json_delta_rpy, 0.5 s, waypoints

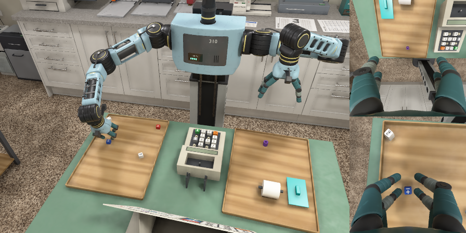R 447 -376 48, -42 -4 -91, -9 100 0, 26, tips 19 -21 131, 19 21 131, -19 21 131, -19 -21 131. L 357 312 300, 0 0 -100, 0 -100 0, 112, tips 19 66 131, 19 -66 131, -19 -66 131, -19 66 131. Base. Camera 1225 159 909, -73 -20 -66, -24 97 -4

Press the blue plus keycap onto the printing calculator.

{"right": {"position": {"x": 0.3, "y": 0.6, "z": -16.6}, "rotation": {"roll": 0.0, "pitch": 0.1, "yaw": 2.5}, "thumb": {"thumb_x": 0.0, "thumb_y": -0.2, "thumb_z": 0.4}, "index": {"index_x": 0.0, "index_y": 0.1, "index_z": 0.0}, "middle": {"middle_x": 0.0, "middle_y": -0.4, "middle_z": 0.1}, "ring": {"ring_x": 0.0, "ring_y": -0.1, "ring_z": -0.1}}, "left": {"position": {"x": 0.1, "y": 0.2, "z": -0.1}}, "base": {"forward": 0.1, "left": 0.1, "turn_left": 0.0}}
